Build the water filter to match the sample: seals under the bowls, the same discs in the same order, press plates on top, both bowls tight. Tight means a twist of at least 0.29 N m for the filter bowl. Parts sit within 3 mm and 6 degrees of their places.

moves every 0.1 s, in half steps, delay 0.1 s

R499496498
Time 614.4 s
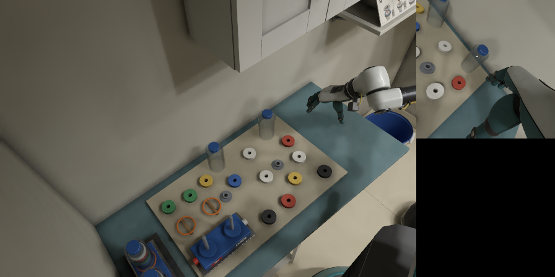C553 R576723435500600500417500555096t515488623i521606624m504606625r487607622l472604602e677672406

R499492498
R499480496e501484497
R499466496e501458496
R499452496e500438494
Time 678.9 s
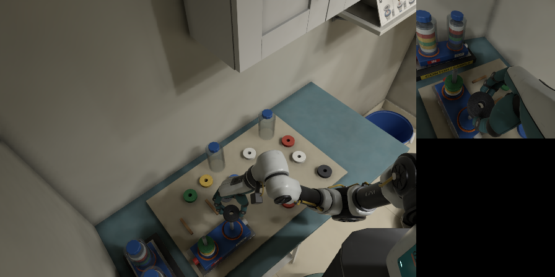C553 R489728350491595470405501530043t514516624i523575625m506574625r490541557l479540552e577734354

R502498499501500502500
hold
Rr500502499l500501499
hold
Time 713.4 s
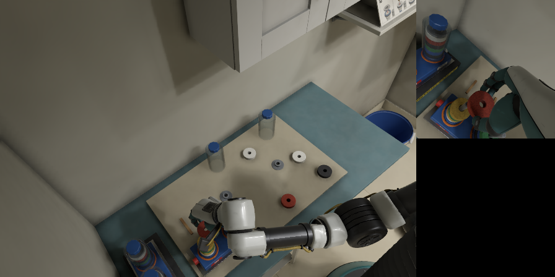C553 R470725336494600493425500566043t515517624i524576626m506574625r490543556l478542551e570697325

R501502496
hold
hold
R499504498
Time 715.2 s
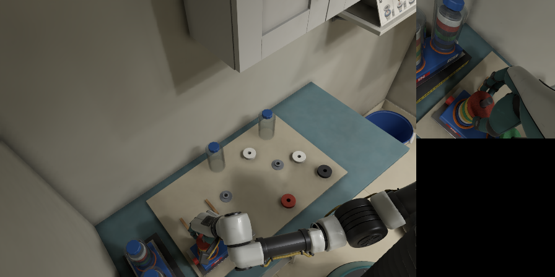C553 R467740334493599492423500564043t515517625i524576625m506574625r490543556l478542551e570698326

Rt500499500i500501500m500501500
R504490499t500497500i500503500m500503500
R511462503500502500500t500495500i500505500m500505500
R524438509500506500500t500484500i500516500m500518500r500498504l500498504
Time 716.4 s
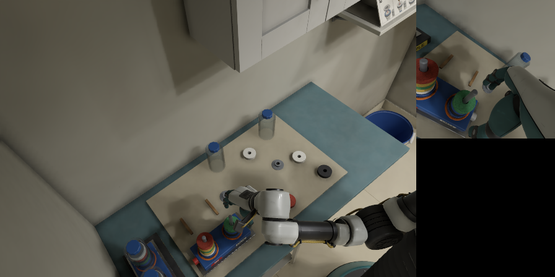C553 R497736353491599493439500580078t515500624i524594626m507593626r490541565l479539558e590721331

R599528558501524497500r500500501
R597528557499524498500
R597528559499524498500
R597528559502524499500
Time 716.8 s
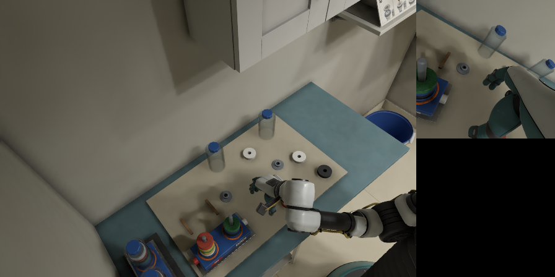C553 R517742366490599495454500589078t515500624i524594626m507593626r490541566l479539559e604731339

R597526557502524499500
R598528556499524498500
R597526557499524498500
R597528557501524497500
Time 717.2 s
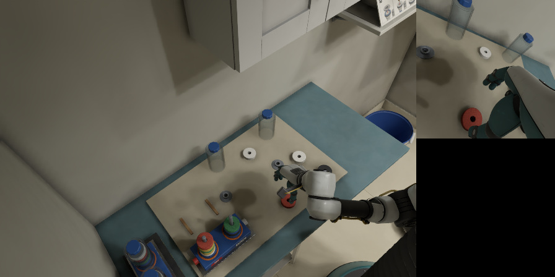C553 R537748379489599496470500595078t515500624i524594626m507593626r490541566l479539559e622736351

R597528557502522499500
R594528555500520500500
R595528557500520500500
R592526556499520498500
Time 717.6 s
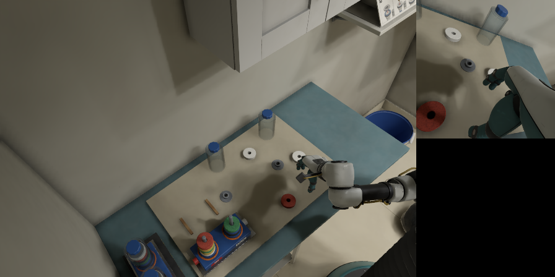C553 R558755391489599498486500599078t515500624i524594626m507593626r490541566l479539559e642734370

R589526553501516497500
R576522545502514499500
R544512525500508500500
R515502506
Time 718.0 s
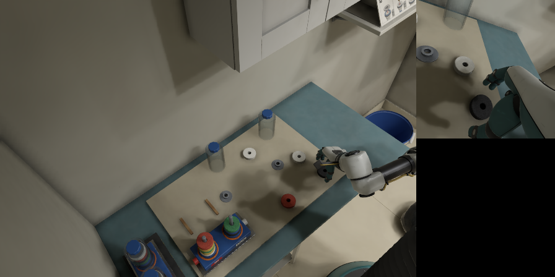C553 R576761403489599500498500600078t515500624i524594626m507593626r490541566l479539559e661718393

hold
hold
hold
hold
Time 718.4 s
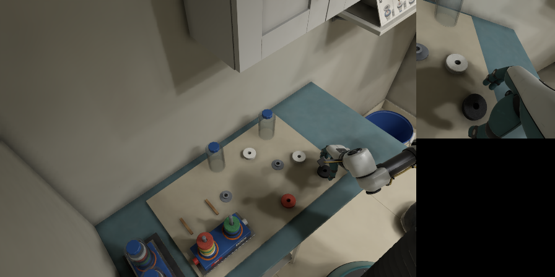C553 R578761404489599500499500600078t515500624i524594626m507593626r490541566l479539559e662715397

hold
R496500499
R494500500
hold
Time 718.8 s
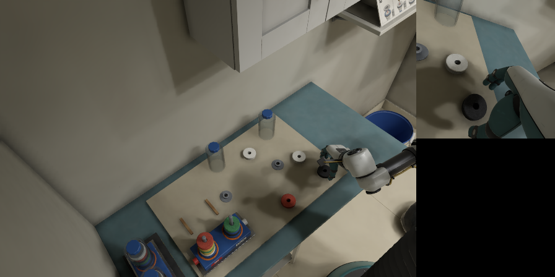C553 R578761405489599500499500600078t515500624i524594626m507593626r490541566l479539559e662715397

hold
hold
R499514496t500513501i500490500m500490500
R499530496t500514501i500489500m500488500
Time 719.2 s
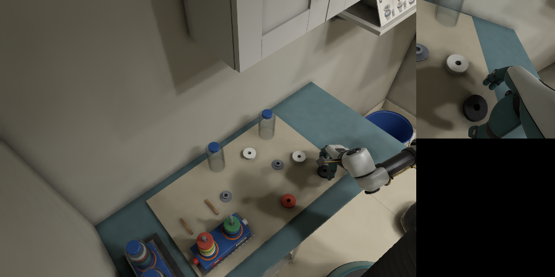C553 R577762405489599500499500600078t515501624i524593626m507593626r490541566l479539559e662715397

R498534494t500513500i500489500m500488500
R499524496t500509500i500489500m500488500
Rt500509500i500488500m500490500
R497502499t500507500i500495500m500494500
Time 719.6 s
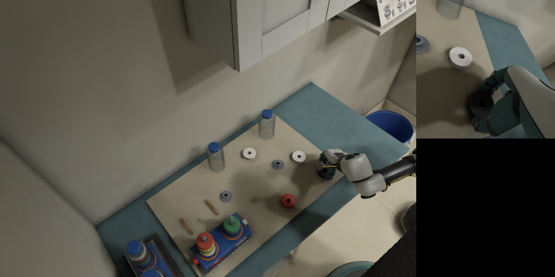C553 R578768405489599500499500600046t515516625i524578626m507577626r490541566l479539559e663719391

Rt500499499m500499499
R497494497t501505499i499498499m500497499r500500499
R491470492500498500500t501511498i499494499m500495498r500500497l500500497
R480442485500494500500t501515498i499493499m500493498l501500497
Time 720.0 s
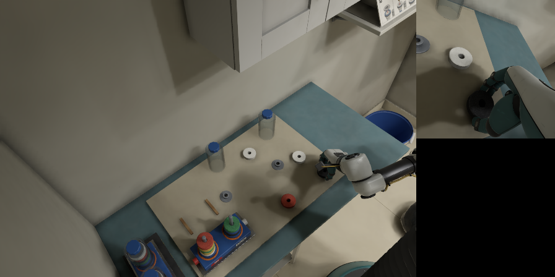C553 R577767405489599500499500600045t515516624i524575625m507575625r490541566l479539559e663719391

R453436471500488500500r500500497
R429446458500484500500t501515498i499492499m500492499r500500497l501501498
R415454448499480498500l501500498
R412458445501478497500r500500497l500500498
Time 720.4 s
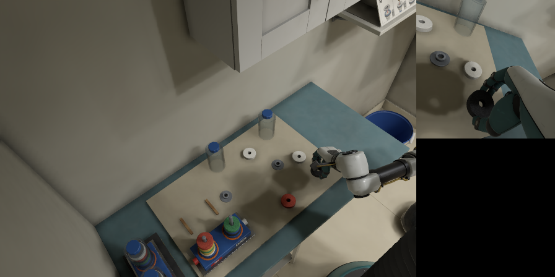C553 R567755398489599499490500599043t515517624i524575625m507574625r490541562l479540556e655724387

R410460445502476499500r500500497l500500498
R413462446501476502500
R414462448501474502500r500501497l500501498
R415464448500474500500
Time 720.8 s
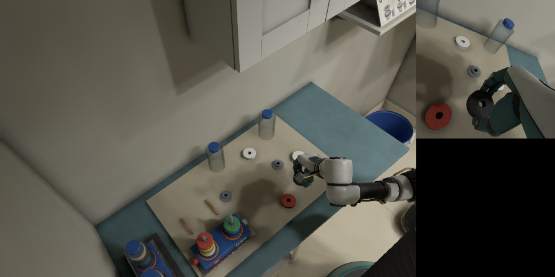C553 R549747387490599497473500596043t515517624i524575626m507574626r490540559l479540553e635735367

R415464448500474500500
R413462446500472500500r499501499l500501499
R414462448501472502500
R415464448501474502500
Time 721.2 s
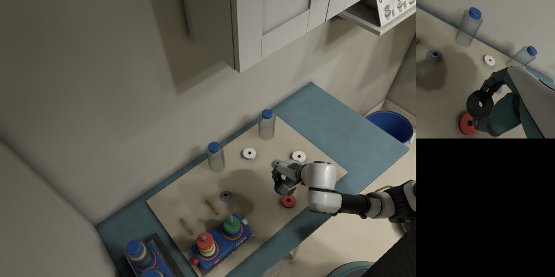C553 R530740376491600495454500589043t515517624i524575626m507574626r490542557l478541552e616735352

R415464448500474500500
R417464447498474501500
R415464448499476503500
R415466448501476502500
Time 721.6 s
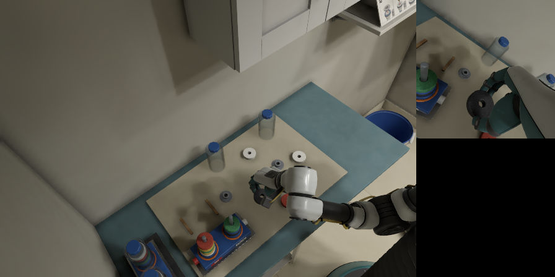C553 R512733365493600493438501579043t515517624i524575626m507574626r490542556l478542551e600729342

R413466446501478502500
R417470447501480502500
R427482452499482503500
R443496462499486503500
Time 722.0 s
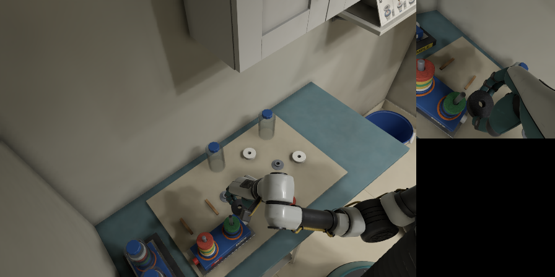C553 R494727354494600493427500568043t515517624i524575626m507574626r490542556l478542551e587719335

R467502477498492501500
hold
R502498499501500502500
hold
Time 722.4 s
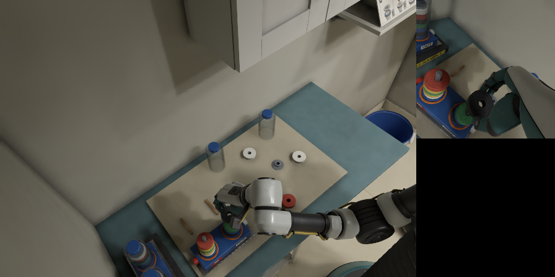C553 R488728350494599492423501564043t515517624i524575626m507574626r490542556l478542551e582715333

hold
R504502499
R504508499
R504516499t500515498i500493499r500501499
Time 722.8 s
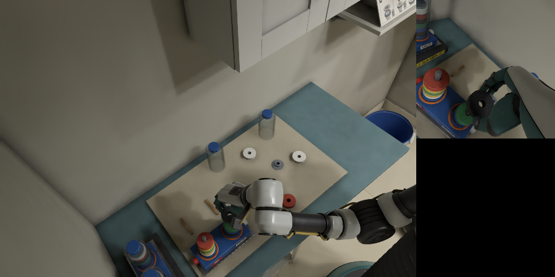C553 R488729350493599492423500564043t515517624i524575626m507574626r490542556l478542551e583715333

R504524499
R504542499
R501556497
R501554497
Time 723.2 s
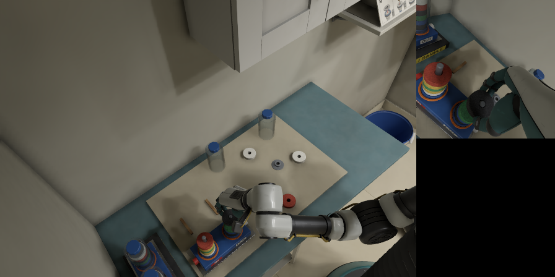C553 R488736350493599492423500564043t514517625i524574626m507574626r490543556l478542551e585717333

R502542499
R502522499
hold
hold
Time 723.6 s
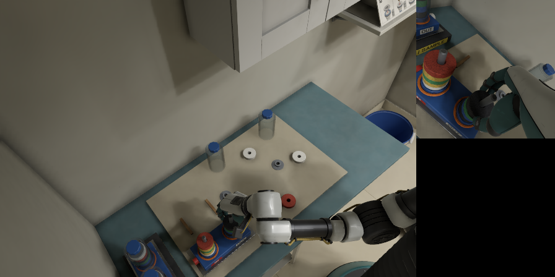C553 R488745350494599492423500564043t514517625i524574626m507574626r490543556l478542551e587720334

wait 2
R503494497t502516498m499493498
hold
R503494497
hold
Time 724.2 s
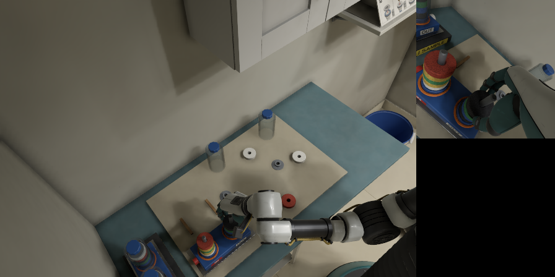C553 R489744350493599492423500564042t514517625i524575626m506574626r490543556l478542551e588720333

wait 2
Rt501508499i499496499m500496499
Rt500499500i500499500m500500501
Rt500498500i500502500m500502500
R504490499t500496500i500504500m500504500
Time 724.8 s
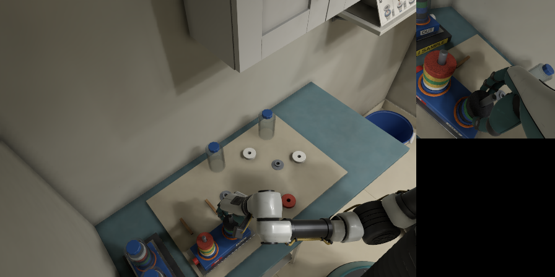C553 R489744350493599492423500564045t515515625i524575626m506575626r490543556l478542551e588720333

R504464499t500491500i500511500m500511499r500499502l500499501
R511440503t500484499i500517499m500519499r500497503l500499504
R541462516t500487500i500514500m500515500r500498506l500499503
R572502533t501493500m500508500r500499504l501499505
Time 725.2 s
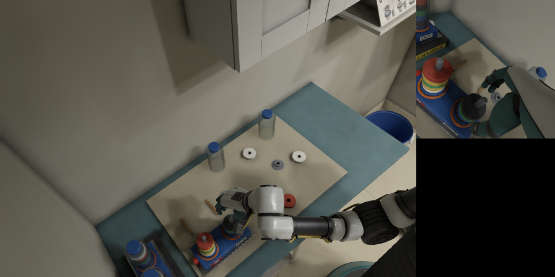C553 R490736351493599492423500564071t514504625i524589625m506589625r490541558l478541553e586719333

R587530541r500500503l500500503
R590536542i499500500r500500502l500500503
R586540539r500500502l500500502
R586542539r500500502
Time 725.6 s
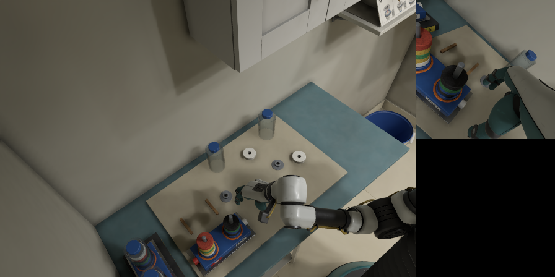C553 R508743360493599492423500564079t515500625i524594626m506593626r490540563l478540557e600728339

R585544540r500500502
R585542540r500500502l501500501
R585542540r500500502
R584542538l501499501
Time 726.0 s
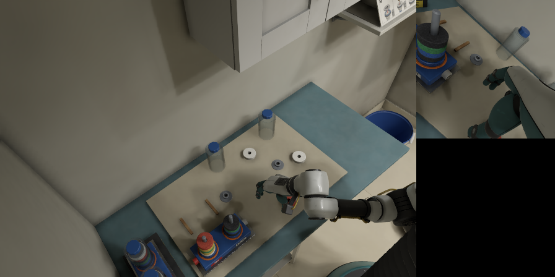C553 R525752369493599492423500564079t515500625i523594626m506593626r490540565l479540559e619736350

R577538536
R562532530
R537518515
hold
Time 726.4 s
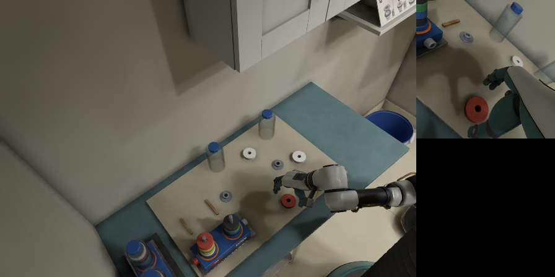C553 R540760376493599492423500564079t515500625i523594626m506593626r490540566l479539560e638736363

hold
hold
R499498498
hold
